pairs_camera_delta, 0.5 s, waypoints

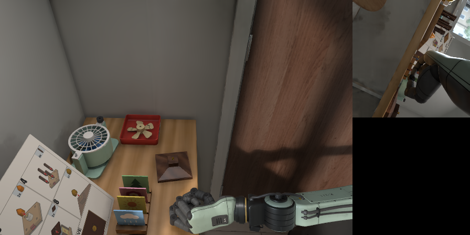R 6 227 728, -65 -30 70, -74 43 -51, 8, tips 22 36 129, 24 73 130, 8 54 78, -13 51 69. Base. Camera 1426, 0 -76 -65

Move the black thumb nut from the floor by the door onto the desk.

position x=-2 y=+5 z=+4 grip=-8 thumb thumb_x=+0 thumb_y=+3 thumb_z=-2 index index_x=+1 index_y=-4 index_z=-2 middle middle_x=+0 middle_y=+0 middle_z=+0 ring ring_x=+0 ring_y=-1 ring_z=+0 | base forward=+0 left=+0 turn_left=+0.0
